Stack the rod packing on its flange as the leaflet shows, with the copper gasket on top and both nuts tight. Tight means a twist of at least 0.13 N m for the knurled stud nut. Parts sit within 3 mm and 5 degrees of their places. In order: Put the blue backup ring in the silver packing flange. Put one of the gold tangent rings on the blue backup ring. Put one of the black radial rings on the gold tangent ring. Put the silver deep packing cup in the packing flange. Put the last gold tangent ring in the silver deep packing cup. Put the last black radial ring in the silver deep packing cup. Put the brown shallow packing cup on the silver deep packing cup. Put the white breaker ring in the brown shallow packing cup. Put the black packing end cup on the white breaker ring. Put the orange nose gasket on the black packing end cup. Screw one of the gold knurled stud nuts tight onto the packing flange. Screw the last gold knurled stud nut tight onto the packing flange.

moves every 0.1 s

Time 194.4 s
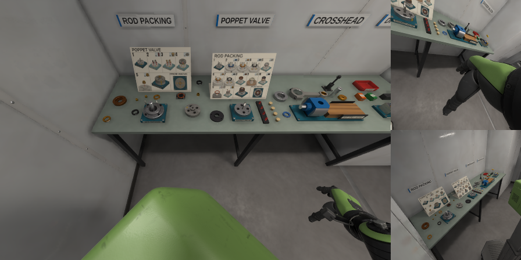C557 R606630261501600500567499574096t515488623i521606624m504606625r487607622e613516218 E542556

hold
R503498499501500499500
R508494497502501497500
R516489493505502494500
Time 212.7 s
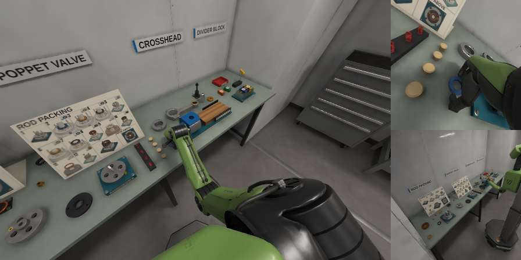C549 R464661363500600501444499583035t514512612i515582613m506543574r490540566e514631282 E474549

R499505500500500500500t501499500
R500500500
Ri501500500
hold
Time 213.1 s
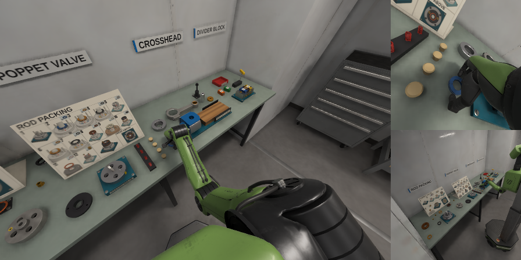C549 R464661363500600501444499583036t515511612i515582612m506543574r490540566e514631282 E474549

hold
hold
hold
R500503500t501505495i501495495
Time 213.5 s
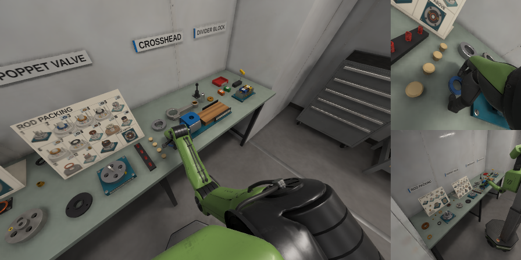C549 R464661363500600501444499583036t515512612i516582612m506543574r490540566e514631282 E474549

R500506500
Rt500505496i500496496
R501502500t500503499i499499500
Rt500501500i500499500r500500499
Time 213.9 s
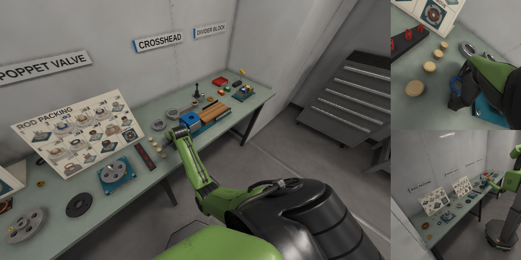C549 R464663363500600501444499583029t516517607i516578608m506543574r490540566e514631282 E474549

Rt500503500i500496500m500500497r500500497
hold
Rt500506499i501494499m500500497r500500497
R500501500t500508498i501492498m500500497r500500497
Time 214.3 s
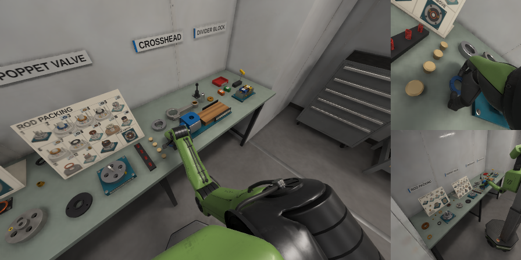C549 R464663363500600501444499583028t516517607i516577608m506543571r490540563e514631281 E474549

Rt501514497i502487496m500500497
R500500500t502520494i503481493m500500497r500500497
R500496500m500500497
R500489501m500500497r500501497
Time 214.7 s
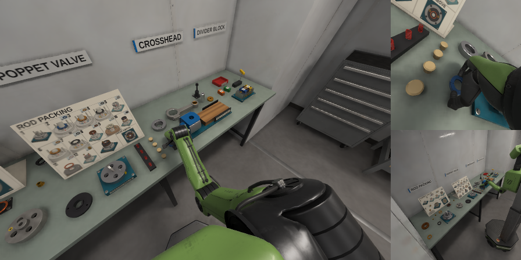C549 R464662363500600501444500583027t517518607i516577608m506543567r490540559e514631281 E474549

R500474503i504480492m500500497
R503461503500501500500r500501498
R511450505500504500500m500501498r500501498
R520447505500507500500
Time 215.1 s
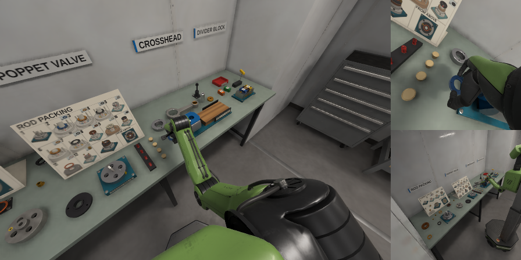C549 R466648364500600501445499584027t517519607i518577608m506544564r490541557e513629286 E474549

R534451502499512500500
R546459497499516500500t500519493m500501499r500501499
R554467493500519500500
R557474489500521500500
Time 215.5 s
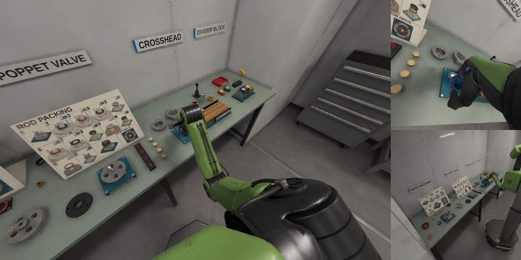C549 R485629363500600501467499594027t517519608i518577608m506545563r490543555e522628292 E474549

R560481485501523500500
R560486482501524500500
R555494482501523499500
R547500484500520499500
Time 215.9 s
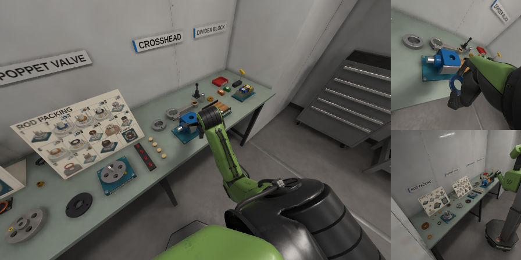C549 R508625356500600503498497600027t517519608i518577608m506545563r490543555e541630292 E474549

R531507489499514499500
R517509494498509499500
R506507498
hold
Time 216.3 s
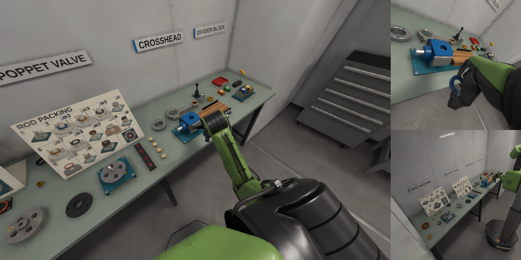C549 R515628354500600501509499600027t517519608i518577608m506545563r490543555e550630289 E474549

R500500500499500499500
hold
R500500500500500500500
hold
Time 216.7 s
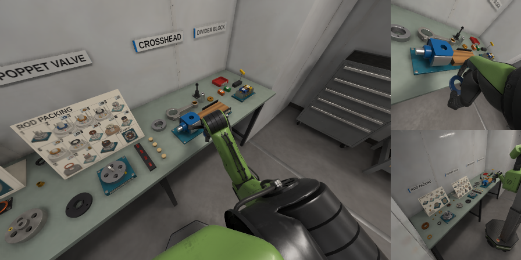C549 R515628354501600500509499600027t517519608i518577608m506545563r490543555e550630289 E474549

hold
hold
R500499500 B500500503
B500500509
B500500517
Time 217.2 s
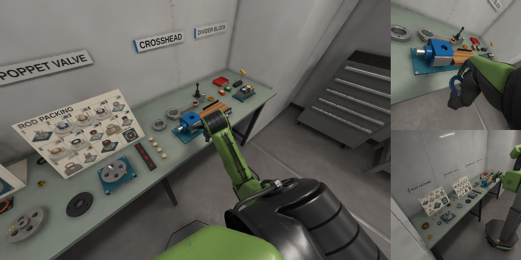C549 R515628354501600501509499600027t517519608i518577608m506545563r490543555e550630289 E474549

B500500524
B500500531
R499500500 B500500537
B500500544
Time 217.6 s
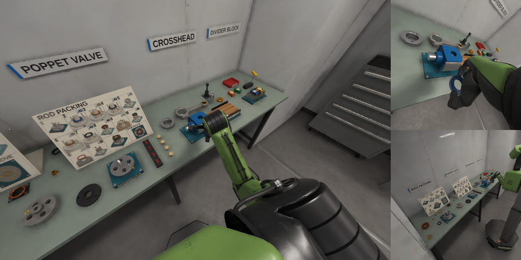C549 R515628354501600501509499600027t517519608i518577608m506545563r490543555e550630289 E474549

B500500550
B500500555
B500500560
B500500566
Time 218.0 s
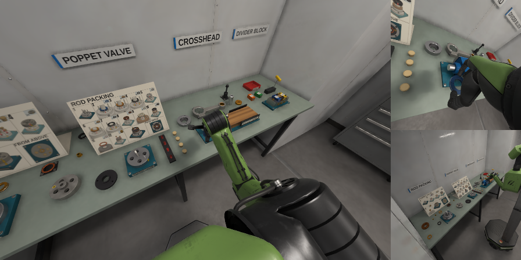C549 R515628354501600501509499600027t517519608i518577608m506545563r490543555e550630289 E474549

R499499500 B500500571
B500500575
B500500578
B500500582
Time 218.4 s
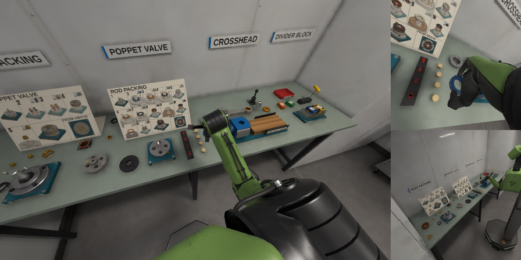C549 R514628354501600501509499600027t517519607i518577608m506545563r490543555e549630290 E474549

B500500585
R499500499 B500500587
B500500588
B500500589
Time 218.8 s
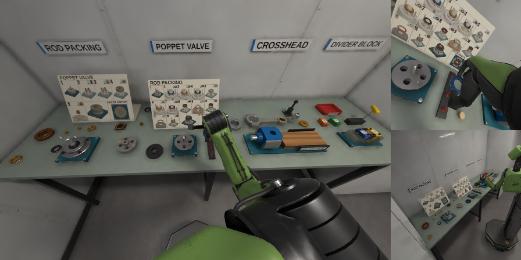C549 R514628354500600500509500600027t517519607i518577608m506545563r490543555e547630291 E474549

B500500590
B500500591
B500500590
Rt502519493i502480492 B500500590
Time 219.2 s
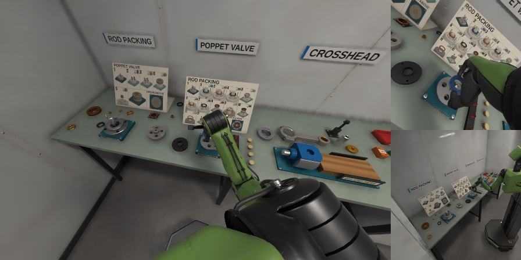C549 R514628354500600500509500600027t517519607i518577608m506545563r490543555e549630289 E474549

B500500587
B500500586
B500500583
B500500580
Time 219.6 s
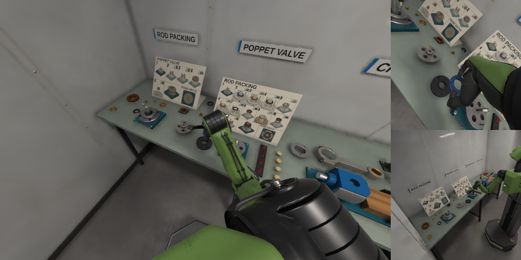C549 R514628354501600500509500600027t518519607i517577608m506545563r490543555e549630289 E474549

B500500575
B500500571
B500500567
B500500562
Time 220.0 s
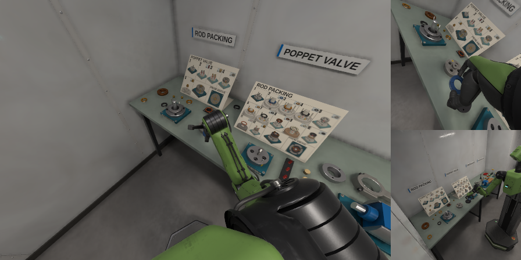C549 R514628354501600500509500600027t518519607i517577608m506545563r490543555e549630289 E474549

B501500557
B501500551
R500500500 B500500545
B499500538
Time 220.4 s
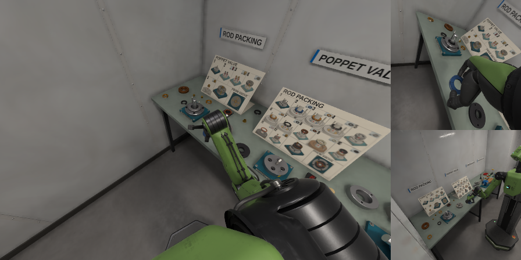C549 R515628354501600500509500600027t518519607i517577608m506545563r490543555e550630289 E474549

R501499499 B500500531
B500500525
B500500519
B500500511
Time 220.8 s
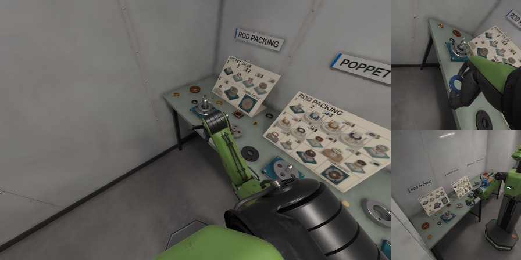C549 R515628354501600501509499600027t518519607i517577608m506545563r490543555e549630290 E474549

Rt499519493
B506500498
R501500500 B516499493
B528499488
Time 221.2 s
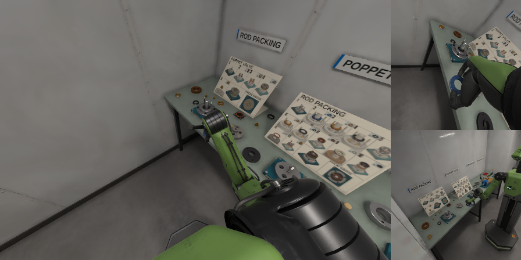C549 R514627354501600501509499600027t517519607i517577608m506545563r490543555e549630291 E474549

B538499484
B547499481
R499500501 B555498476
B561498473
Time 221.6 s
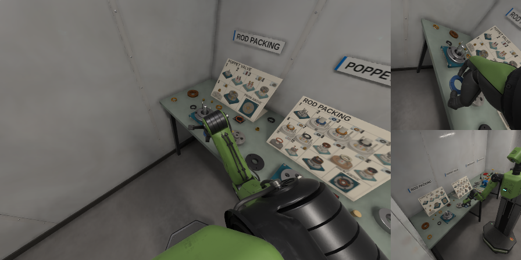C549 R515628354501600501509499600027t517519607i517577608m506545563r490543555e550630290 E474549

B567498472
R500500501 B570498471
B572498469
B571498469
